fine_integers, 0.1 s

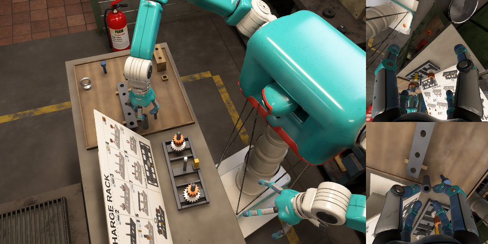R 473 -274 121, 0 0 -100, -77 64 0, 38, tips 0 -26 123, 25 0 122, 0 26 123, -25 0 122. L 351 230 189, 18 -36 -92, 33 90 -28, 126, tips 0 73 123, 73 0 123, 0 -73 123, -73 0 123. Camera 699 290 1005, -31 -43 -85, -85 53 3
47297,-27375,12101,-13315,28452,56,3804,0,-2592,12275,2467,0,12238,0,2552,12287,-2456,0,12236,35077,23050,18892,4414,28248,-4822,12610,0,7273,12311,7280,0,12308,0,-7280,12308,-7281,0,12308

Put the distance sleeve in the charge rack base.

47378,-27375,11714,-13302,28447,48,3992,0,-2661,12294,2643,0,12272,0,2721,12256,-2632,0,12270,35088,23045,18884,4415,28248,-4821,12610,0,7273,12311,7281,0,12307,0,-7280,12308,-7281,0,12308
